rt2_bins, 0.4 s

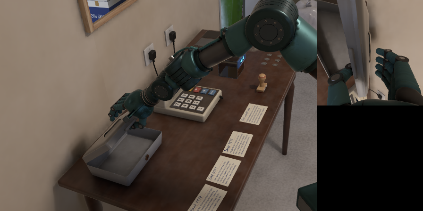R 555 611 174, 53 53 -66, 47 46 75, 43, tips 0 -39 145, 35 22 147, 12 22 147, -12 22 147, -35 22 147. Camera -513 713 923, 81 -17 -56, -29 -95 -12

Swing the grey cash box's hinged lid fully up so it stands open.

0 150 150 143 128 128 128 187 128 136 126 128 133 127 128 133 127 128 133 127 128 133 127
